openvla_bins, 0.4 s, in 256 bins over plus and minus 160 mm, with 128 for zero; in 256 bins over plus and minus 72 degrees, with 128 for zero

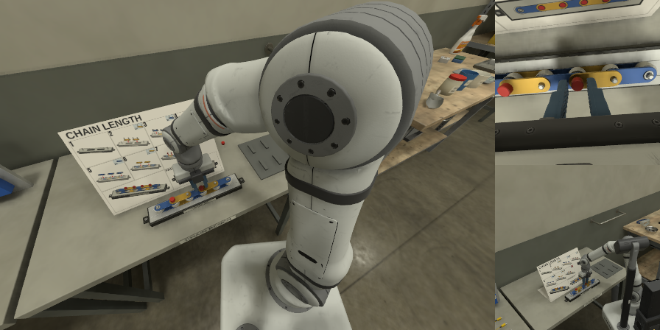R -164 72 593, 0 64 77, 89 -35 29, 25. Base. Camera 1433, 0 -64 -77

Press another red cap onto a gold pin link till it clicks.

147 82 134 131 112 112 83 128 128 128
